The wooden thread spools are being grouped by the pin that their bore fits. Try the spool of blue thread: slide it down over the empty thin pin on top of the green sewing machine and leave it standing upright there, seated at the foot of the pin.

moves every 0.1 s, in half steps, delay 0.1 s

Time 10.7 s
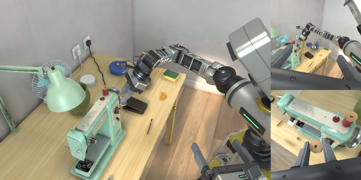C541 R480680446444580481468500595029e547667511 L549633349479507598597514520110e600689288

R428440538500466502500
R422454540500466502500
R427474536502472502500
R441500528502482502500
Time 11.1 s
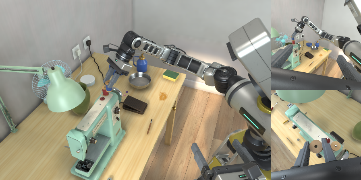C541 R465668454450580466445501583029e541667506 L549633349479507598597514520110e600689288

R460516520502492502500
R479522512
R492518503
hold
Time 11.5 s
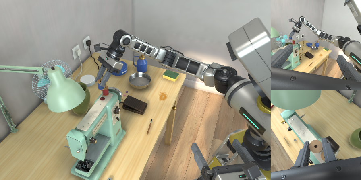C541 R457671457452580464440500580029e537668502 L549633349479507598597514520110e600689288

hold
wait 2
R500502498
R500506498
R500510498
